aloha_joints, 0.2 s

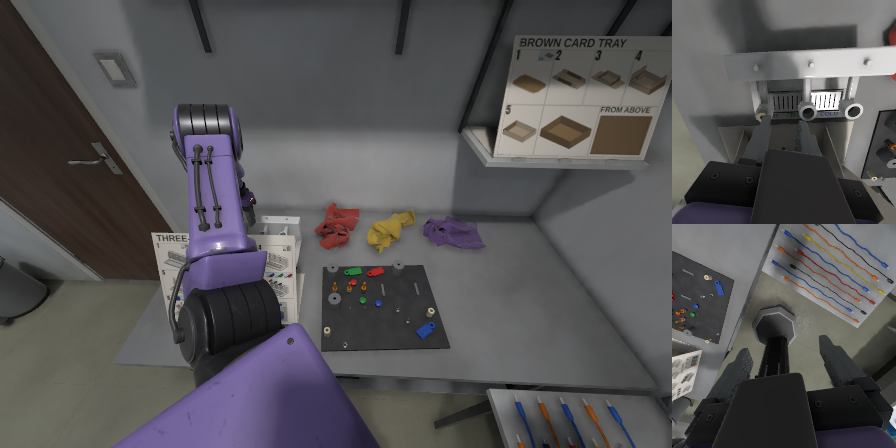R joints 168 33 40 112 -3 -98 76, 391 -161 493, 0 0 -100, 0 -100 0, 94. L joints 149 53 -61 77 24 -52 -29, 209 747 181, 0 0 -100, 61 -79 0, 36. Torso joints 825. Base. Head 53 45. Camera 98 66 783, 42 56 -71, 80 -60 0
[2.597, 0.920, -1.073, 1.341, 0.427, -0.913, -0.507, 0.38, 2.929, 0.579, 0.701, 1.958, -0.058, -1.719, 1.318, 1.00, 0.825, 0.000, 0.000, 0.000, 0.928, 0.791]

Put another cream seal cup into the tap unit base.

[2.520, 0.772, -0.953, 1.445, 0.447, -0.888, -0.330, 0.41, 2.929, 0.578, 0.702, 1.957, -0.057, -1.719, 1.319, 1.00, 0.825, 0.000, 0.000, 0.000, 0.927, 0.791]
